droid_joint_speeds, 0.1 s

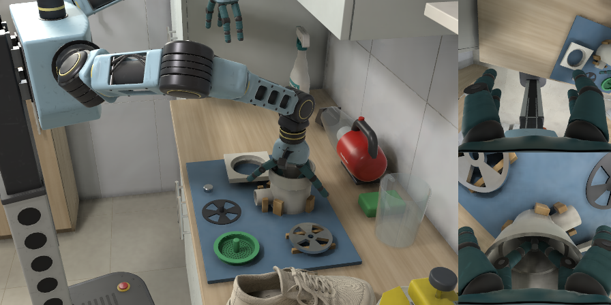R joints -52 123 24 90 -67 60 61, 480 -417 75, 0 0 -100, -70 72 0, 112, tips 19 -92 115, 19 92 115, -19 13 131, -19 -13 131. L joints 109 1 -77 58 -80 111 -29, 493 -22 346, 0 0 -100, 0 -100 0, 112, tips 19 66 131, 19 -66 131, -19 -66 131, -19 66 131. Torso joints 754. Camera -80 -1257 790, 37 77 -53, 90 -43 0

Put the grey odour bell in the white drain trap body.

[0.00, 0.01, 0.00, -0.01, 0.01, 0.00, 0.00, 0.00, 0.000, 0.000, 0.000, 0.000, 0.000, 0.000, 0.000, 0.000, 0.000, 0.000, 0.000, 0.000, 0.00, 0.00, 0.00, -0.01, 0.00, 0.00, -0.01, 0.00, 0.000, 0.000, 0.000, 0.000, 0.000, 0.000, 0.000, 0.000, 0.000, 0.000, 0.000, 0.000, 0.000]
